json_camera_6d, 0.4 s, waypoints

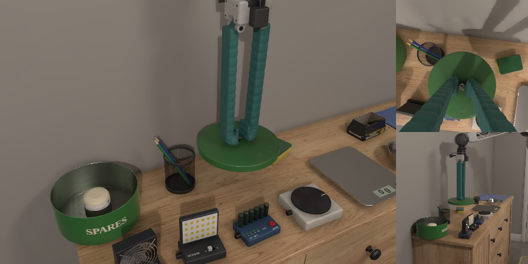R 97 -1 864, 0 85 53, 90 -23 38, 20. Camera 630, 0 -85 -52
{"arm": {"position": [0.097, -0.001, 0.864], "rotation": [-0.443, -0.478, 0.758, 0.896, -0.234, 0.377], "gripper": 0.020}}

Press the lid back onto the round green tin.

{"arm": {"position": [-0.030, -0.020, 0.794], "rotation": [-0.444, -0.471, 0.762, 0.896, -0.231, 0.379], "gripper": 0.012}}
